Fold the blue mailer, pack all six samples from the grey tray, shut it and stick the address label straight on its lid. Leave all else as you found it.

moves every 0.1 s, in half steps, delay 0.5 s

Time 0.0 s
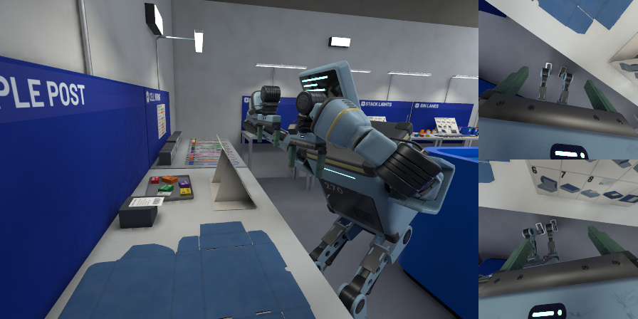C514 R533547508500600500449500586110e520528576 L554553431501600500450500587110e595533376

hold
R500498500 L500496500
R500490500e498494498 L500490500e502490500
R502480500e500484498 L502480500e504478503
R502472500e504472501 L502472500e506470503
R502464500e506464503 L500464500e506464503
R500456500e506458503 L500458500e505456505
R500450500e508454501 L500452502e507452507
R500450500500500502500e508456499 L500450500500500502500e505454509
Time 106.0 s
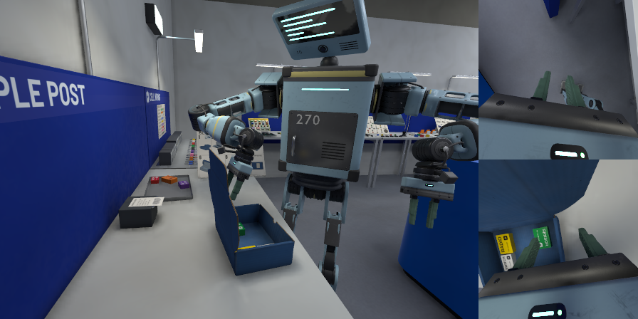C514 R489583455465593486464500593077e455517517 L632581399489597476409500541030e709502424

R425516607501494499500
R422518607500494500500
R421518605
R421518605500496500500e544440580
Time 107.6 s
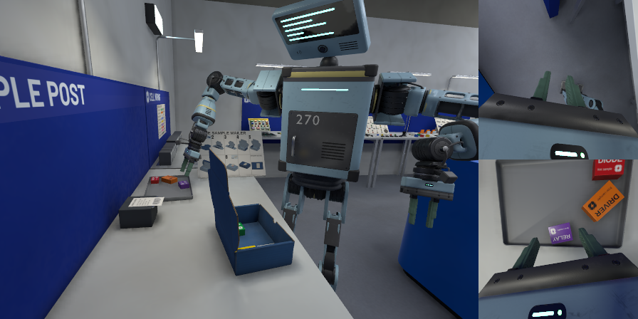C514 R431594540467593482453501588077e469477583 L632581399489597476409500541030e709502424

R494554503499506499500
R496560501
R499556501
R500544500
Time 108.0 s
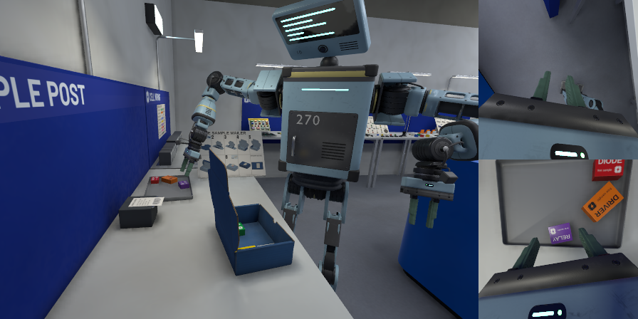C514 R431594539467593482452500588077e469477583 L632581399489597476409500541030e709502424

R500530500
R500516500
hold
hold
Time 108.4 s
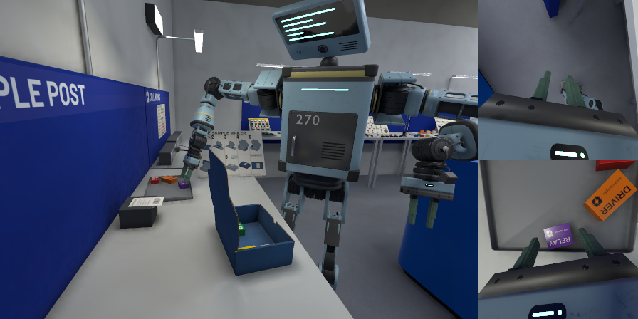C514 R430606540467593482454501589077e466486581 L632581399489597476409500541030e709502424

R501498501500500500496
hold
R500500500500500500496
R500500500500500500496
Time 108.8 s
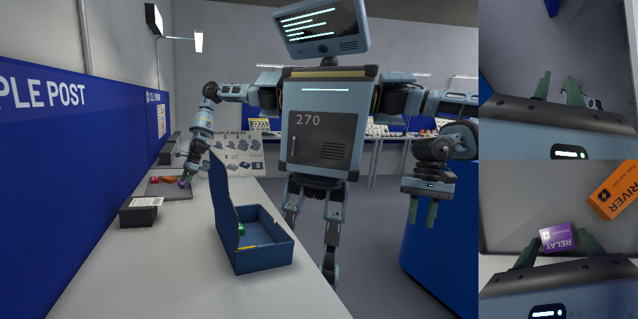C514 R430610539467593483454500589077e464490579 L632581399489597476409500541030e709502424

hold
R500500500500500500496
hold
R500500500500500500496
hold
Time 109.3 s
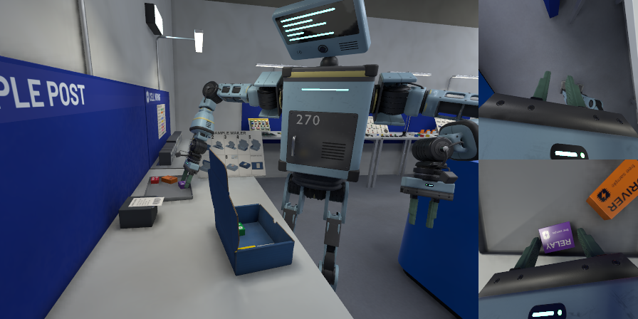C514 R430610540467593483454500589072e464490579 L633581399489597476409500541030e709502424

R500500500500500500496
hold
R500500500500500500496
hold
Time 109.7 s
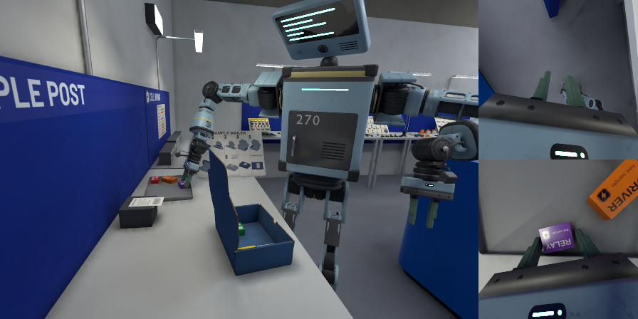C514 R430610540467593483454500589061e464490579 L632581399489597476409500541030e709502424

R500500500500500500496
hold
R500500500500500500496
hold
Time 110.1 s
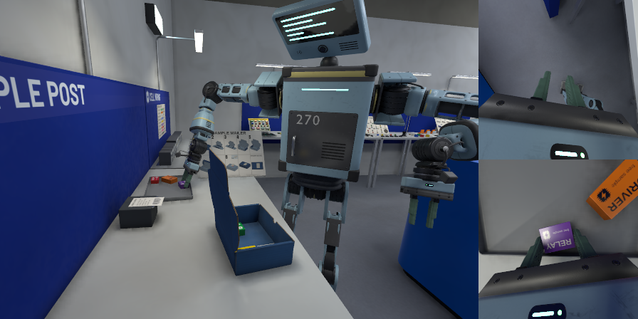C514 R430610540467593483454500589055e464490579 L632581399489597476409500541030e709502424

hold
R499480499
R500456497
R507422493
R517398480e532428527
R542416448500502500500
R567454417500504500500
R579482401500504500500
